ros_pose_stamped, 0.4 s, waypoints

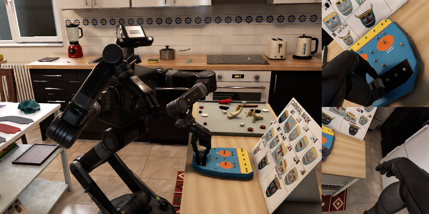R 380 -351 291, 0 0 -100, 100 0 0, 96, tips 15 -12 123, 21 106 124, 4 106 125, -13 107 122, -28 104 102. L 475 -94 46, 0 0 -100, -90 -43 0, 9, tips 15 -31 124, 15 -63 126, 7 -45 62, -10 -43 56, -22 -42 51. Base. Camera 953 -1075 651, -54 77 -34, 83 56 -3
right_pose: {position: {x: 0.3801, y: -0.3508, z: 0.2905}, orientation: {x: 0.708, y: 0.706, z: 0.002, w: 0.001}}
right_gripper: {position: 0.0960}
right_thumb: {thumb_x: 0.0149, thumb_y: -0.0120, thumb_z: 0.1231}
right_index: {index_x: 0.0211, index_y: 0.1056, index_z: 0.1242}
right_middle: {middle_x: 0.0039, middle_y: 0.1062, middle_z: 0.1253}
right_ring: {ring_x: -0.0125, ring_y: 0.1067, ring_z: 0.1216}
right_little: {little_x: -0.0282, little_y: 0.1044, little_z: 0.1022}
left_pose: {position: {x: 0.4752, y: -0.0938, z: 0.0459}, orientation: {x: 0.845, y: -0.534, z: -0.002, w: 0.001}}
left_gripper: {position: 0.0085}
left_thumb: {thumb_x: 0.0148, thumb_y: -0.0305, thumb_z: 0.1243}
left_index: {index_x: 0.0151, index_y: -0.0632, index_z: 0.1257}
left_middle: {middle_x: 0.0069, middle_y: -0.0449, middle_z: 0.0623}
left_ring: {ring_x: -0.0098, ring_y: -0.0428, ring_z: 0.0560}
left_little: {little_x: -0.0218, little_y: -0.0419, little_z: 0.0506}
base: {forward: 0.0000, left: 0.0000, turn_left: 0.000}

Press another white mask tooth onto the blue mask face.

right_pose: {position: {x: 0.3802, y: -0.3508, z: 0.2903}, orientation: {x: 0.708, y: 0.706, z: 0.001, w: 0.001}}
left_pose: {position: {x: 0.4757, y: -0.0934, z: 0.0496}, orientation: {x: 0.845, y: -0.534, z: -0.002, w: 0.001}}
left_gripper: {position: 0.0126}
left_thumb: {thumb_x: 0.0148, thumb_y: -0.0276, thumb_z: 0.1245}
left_index: {index_x: 0.0150, index_y: -0.0668, index_z: 0.1259}
left_middle: {middle_x: 0.0069, middle_y: -0.0450, middle_z: 0.0623}
left_ring: {ring_x: -0.0099, ring_y: -0.0430, ring_z: 0.0560}
left_little: {little_x: -0.0215, little_y: -0.0419, little_z: 0.0505}
